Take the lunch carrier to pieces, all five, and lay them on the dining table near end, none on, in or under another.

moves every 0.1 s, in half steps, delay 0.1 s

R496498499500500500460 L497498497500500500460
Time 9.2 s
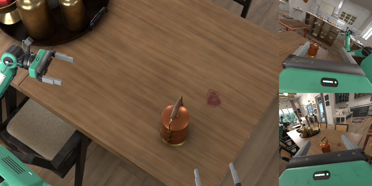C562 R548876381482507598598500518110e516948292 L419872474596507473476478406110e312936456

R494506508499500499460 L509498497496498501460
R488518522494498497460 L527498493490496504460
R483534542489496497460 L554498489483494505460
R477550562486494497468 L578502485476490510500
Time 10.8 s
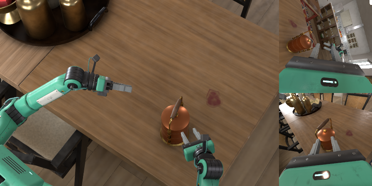C562 R531920433470547583594500534038e528939306 L480893464597523490514418445040e351935459

R475548558486496494500 L574562484467488512500
R483532539490496496500 L572564485467488512500
R488516522494498497500 L569564485470488512500
R496506510497500500500 L564564485470486512500
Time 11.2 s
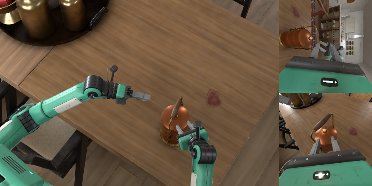C562 R527930444469555577593500537038e529939317 L496907461595530492526409467040e364938453

L550554488476488510500
R497498500 L534538492483492508500
L517520497490496504500
L504508499
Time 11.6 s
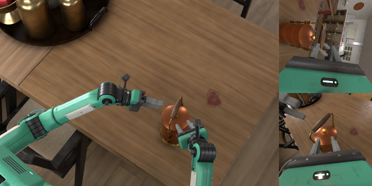C562 R527931445469556577593500537038e529940319 L506917459593536494534407484040e374941447

L499500499
hold
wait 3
R496496499
R494494497 L494494497
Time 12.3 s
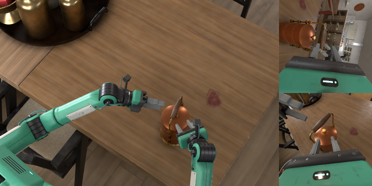C562 R527931445469556577593500537038e529940319 L507918459593535494534407485040e375941446

hold
hold
hold
R493506510 L510506499
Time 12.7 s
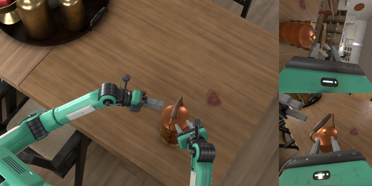C562 R526930444469556577593500537038e529939319 L506918458593535494534407485040e374941446

R488514522 L524512499
R484524532 L542522501
R484530535 L551526501500498500500
R486526528 L547524499
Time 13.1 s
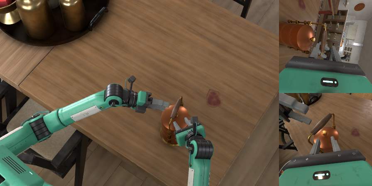C562 R524934450469556577593500537038e528941322 L513921459593535494534407485040e378940445

R488520520 L538518499
R491516514 L527514499
R493512510 L518508499
R496506504 L507504499
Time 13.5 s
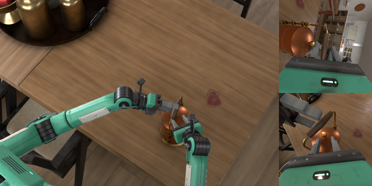C562 R523939454469556577593500537038e526944326 L521926459593536494534407485040e385938442

L500500500
hold
L497498500500500500460
hold
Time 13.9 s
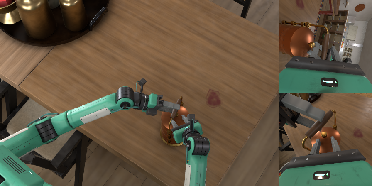C562 R522939454469556577593500537038e526944327 L522926459593536494534407485039e386938441

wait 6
L499494499
hold
hold
R497504500
R497508500 L497492497
L497484497
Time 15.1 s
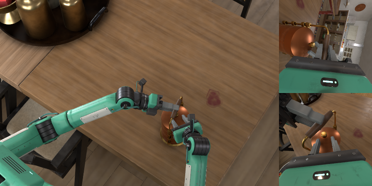C562 R523939454469555577593500537038e526944327 L522926459593536494535407485020e386938441

L500474497
L497450497
R497508500 L496442499
L497420500
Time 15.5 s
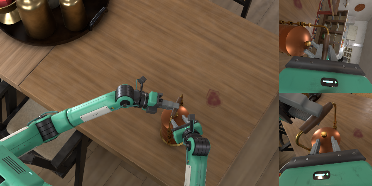C562 R523940454469555578593500537038e526944326 L522920459593536494535407485020e387936442

L499404499
L499392499
L497394500
R497508500 L497406500
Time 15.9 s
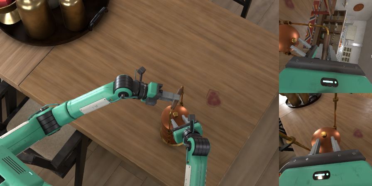C562 R523940454469555578593500537038e526944326 L522900459593536494535407485020e390926446

R497508500497500497500 L497418500
L497438500
L497456500
L497478500
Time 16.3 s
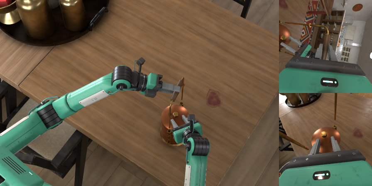C562 R523940454469555577593500537038e526944326 L522885459593536494535407485020e394916449

hold
L497498500
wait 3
L497500500
hold
hold
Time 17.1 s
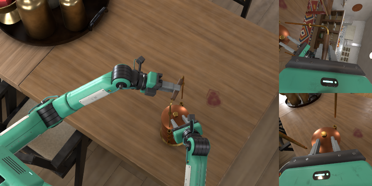C562 R523940454469555577593500537038e526944326 L522883459593536494535407485020e394915450

L497498500
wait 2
R497500500 L486498511504504501500
R497492500 L470500524511508506500
L451502539518514507500
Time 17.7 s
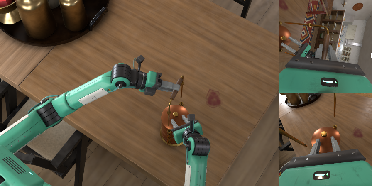C562 R523940454469556577593500537038e526944327 L521884460593537493535408483020e394915450

L439508549524520510500e466486531
R496494499 L434516553525522512500e461488529
L436524552528522512500e461488529
L437534553528522512500e461492526
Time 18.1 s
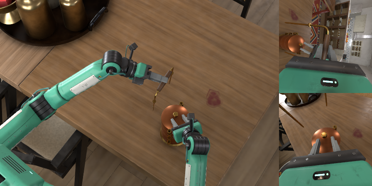C562 R522939454469556577593500537038e526943327 L509887471588545488538415463020e386912457

L439540552528522512500
L440542550527522513500
L440546547528522514500
L443550547527524513500
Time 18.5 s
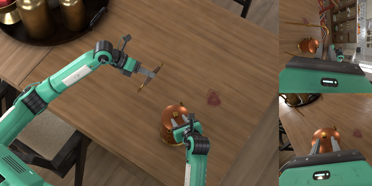C562 R523939454469556577593500537038e527943327 L497896482581556484537429441020e377911462

L444554546528522512500
L446556545528522512500
L447560543528522512500
L450562543527522513500
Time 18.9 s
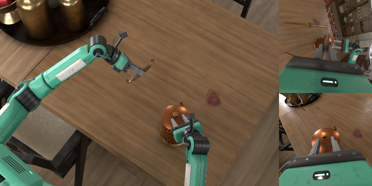C562 R523939454469556577593500537038e527943327 L486908491573566484531446422020e370911465

L451564542527522513500
L454566539527522513500
L454568536528522512500e483512503
L459570535528522512500e486514500
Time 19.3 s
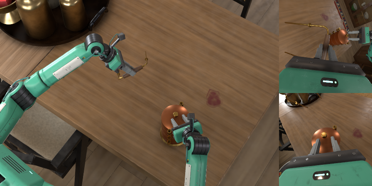C562 R523939454469556577593500537038e527943327 L476922500564575486522465409020e364912467

L460572533528522512500
L461574532530522513500
L463576531528522512500
L466576528528520512500
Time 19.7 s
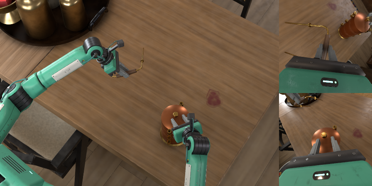C562 R523939454469556577593500537038e527943327 L469938507556583493508486401020e359915467

L469578525527520513500
L473578524528522512500
L474580522528522512500
L477582520528522512500
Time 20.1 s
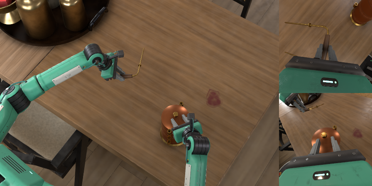C562 R523939454469556577593500537038e527943327 L463955513548588502492506400020e356918467

L480582517528522512500
L484582513527520513500
L489576508525520512500
L493564504518514507500e510526485
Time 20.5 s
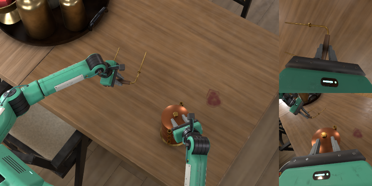C562 R523939454470556577593500537038e527943327 L459973516540591512476524406020e355922465

L494552503513508504500
L496536501507504502500
L496524499
L497510497
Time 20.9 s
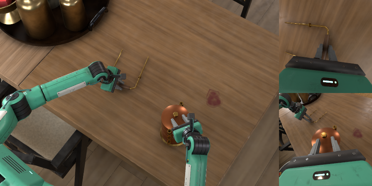C562 R523939454470556577593500537038e527943327 L459983517538591517469530410020e356926463

hold
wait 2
L499498499
L499498499499500501515
L499498499499500501510
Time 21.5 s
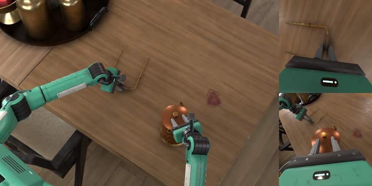C562 R523939454469556577593500537038e527943327 L459984517539591518469531410020e356927463

hold
hold
hold
hold
R491492511 L499480493
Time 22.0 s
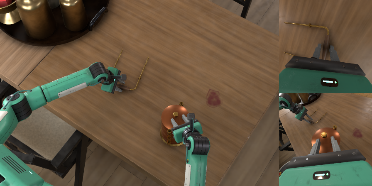C562 R523939454469556577593500537038e527943327 L459984517538591517469530410030e356927463

R486488522 L500462486500498497500
R481490527 L502454484496490490500
R484498521500500500462 L502460487492482483500
R490498513 L500462492489478480500
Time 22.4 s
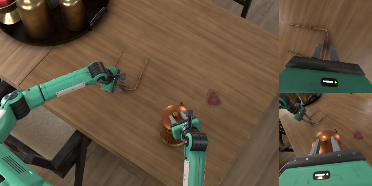C562 R521938458469556577593500537038e526943331 L459979515540590517472530409030e354926464

L500460494489476477500
L499460496489474477500
L496462499489474477500
L494462503489476477500
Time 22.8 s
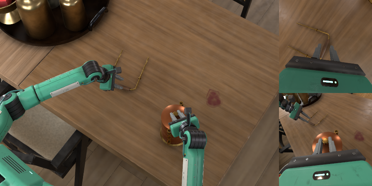C562 R520938460469556577593500537021e526944333 L460971514550584519493525403030e348928464

L493462507490476476500
L491464508490476476500
L490464510488476476500
L487462513488474476500
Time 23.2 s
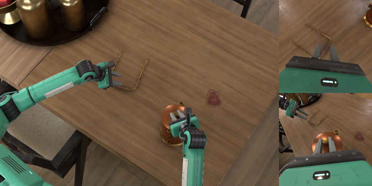C562 R520938460469556577593500537021e526944333 L459963515560577522514517403030e343931463

L487466513489476477500
L489468514492478480500
L490474513492480483500
L491480508495486486500
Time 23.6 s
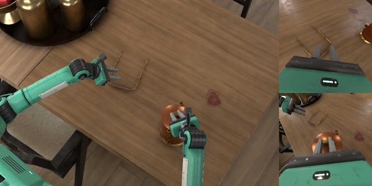C562 R520938460469556577593500537021e526944333 L457956518567568528533506406030e338934461

L493486504496490490500
L496492501
hold
hold
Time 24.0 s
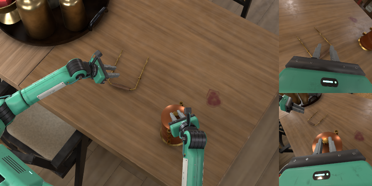C562 R520938460469556577593500537021e526944333 L456954520570565531541500409030e337936460

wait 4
L497498497
hold
hold
L499498499
R499496499
R499482499
R499468499
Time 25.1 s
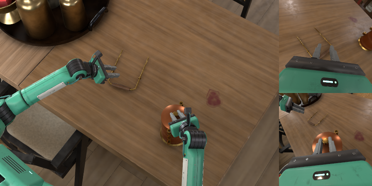C562 R520938460469556577593500537021e526944333 L456954520570565531541500409030e337936460

R497464500e503494517
R497468500
R496480499
hold
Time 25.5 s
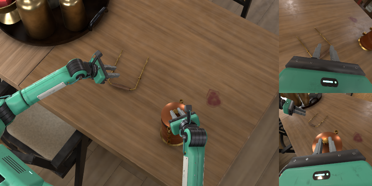C562 R520932460469556577593500537021e527942335 L456954520570565531541500409030e337936460

hold
hold
R520494506500504500500
R545490512500508500500
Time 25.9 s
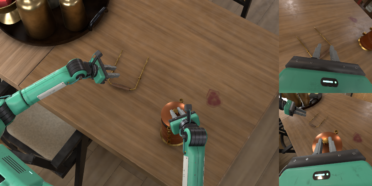C562 R520931460469556577593500537021e527942335 L456954520570565531541500409030e337936460

R572486519501514499500
R593488524501518499500
R604492527500520500500
R606502528500522500500
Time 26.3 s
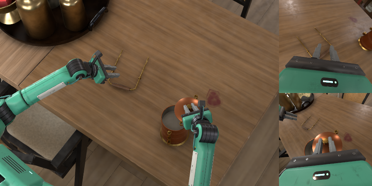C562 R537929465478556580596500527021e529939338 L456954520570565531541500409030e337936460

R600522528500522500500
R592544525501522499500e490504530
R573570518501522499500e481518521
R551590512501522499500e476530510
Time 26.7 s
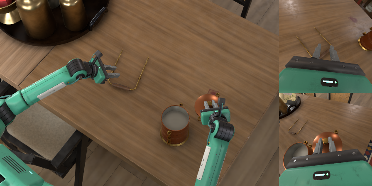C562 R558936470490556582599500512021e529936344 L456954520570565531541500409030e337936460

R534602506499522499500
R521606505499522499500
R513604502501522499500
R506600500500520500500
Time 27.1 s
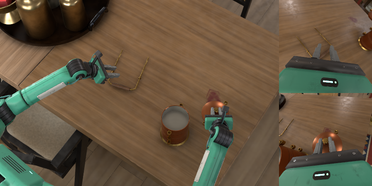C562 R565957472503556583600500497021e525942344 L456954519570565531541500409030e337936460

R501584499500516500500
R500564497500512500500
R499544496
R497526497
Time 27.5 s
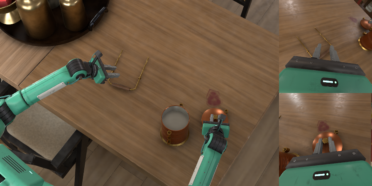C562 R566974472511556582599500487021e519949343 L456954520570565531541500409030e337936460

R496510499
hold
hold
R497502500499500499517
Re493506510
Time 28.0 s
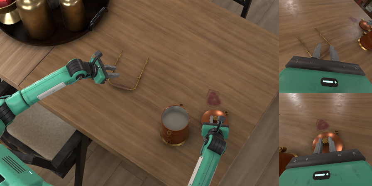C562 R566976472511556582599500486021e518950343 L456954519570565531541500409030e337936460

hold
hold
hold
hold
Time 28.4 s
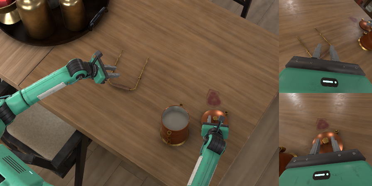C562 R566977472512556582599500486038e518951344 L456954520570565531541500409030e337936460

hold
R496480490
R495460480
R488436467500502500500
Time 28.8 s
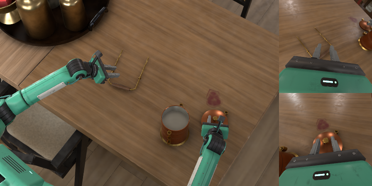C562 R566974471512556582599499486038e518950343 L456954520570565531541500409030e337936460

R476422459500504500490
R464414457500504500500
R452416457500504500500
R444420460e502500467
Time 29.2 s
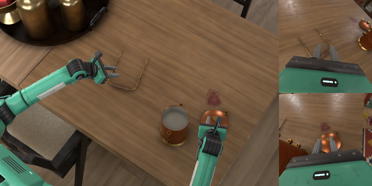C562 R560959463514556582599499484028e521949334 L456954519570565531541500409030e337936460

R438422462500502500500
R431428464500504500500
R427432465500504500500
R424440468
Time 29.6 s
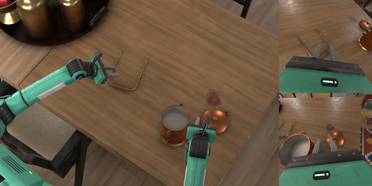C562 R548944455516556581598499481028e522949327 L456954520570565531541500409030e337936460

R425452475499502501500
R444476488499502501500
R467498501
R484508504
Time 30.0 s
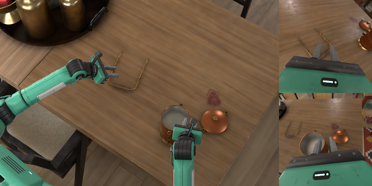C562 R535936451517557581598499479028e521950325 L456954519570565531541500409030e337936460

R491504503
hold
R497498500500502500500
hold
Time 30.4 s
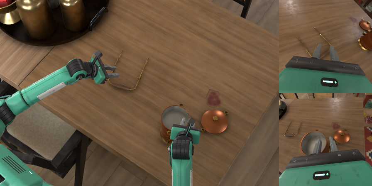C562 R534937452517557580598500479028e520951326 L456954519570565531541500409030e337936460

hold
R500512508
R501528518
R503538525
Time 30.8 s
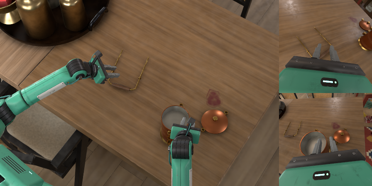C562 R534940453518557580598500479028e520951326 L456954519570565531541500409030e337936460

R504538527501498499500
R504532521
R503522514
R501510507
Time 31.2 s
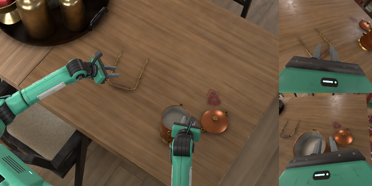C562 R535947458517557581598500479028e517953329 L456954520570565531541500409030e337936460

hold
hold
R497496497500500500472
hold
